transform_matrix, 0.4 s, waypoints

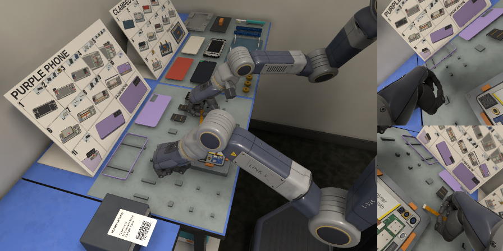R 527 -117 2, -1 0 -100, 98 21 -1, 0, tips 17 36 106, 19 54 107, 7 45 65, -10 41 58, -22 41 53. L 532 147 35, 0 0 -100, -100 0 0, 0, tips 18 -40 106, 19 -51 107, 7 -44 64, -10 -43 57, -22 -41 52. Base. Camera 346 537 636, 23 -67 -71, -95 -30 -3
right matrix: -0.215 0.977 -0.007 0.527 0.977 0.215 0.005 -0.117 0.006 -0.006 -1.000 0.002; gripper: 0.000; thumb: 0.017 0.036 0.106; index: 0.019 0.054 0.107; middle: 0.007 0.045 0.065; ring: -0.010 0.041 0.058; little: -0.022 0.041 0.053
left matrix: -0.002 -1.000 0.000 0.532 -1.000 0.002 0.003 0.147 -0.003 0.000 -1.000 0.035; gripper: 0.000; thumb: 0.018 -0.040 0.106; index: 0.019 -0.051 0.107; middle: 0.007 -0.044 0.064; ring: -0.010 -0.043 0.057; little: -0.022 -0.041 0.052
base: 0.000 0.000 0.000

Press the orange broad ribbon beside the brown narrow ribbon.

right matrix: -0.215 0.977 -0.007 0.527 0.977 0.215 0.005 -0.115 0.006 -0.006 -1.000 0.007; thumb: 0.018 0.039 0.105; index: 0.020 0.050 0.106; ring: -0.010 0.042 0.057; little: -0.021 0.040 0.053
left thumb: 0.018 -0.044 0.104; index: 0.020 -0.047 0.106; ring: -0.010 -0.042 0.057; little: -0.021 -0.040 0.053
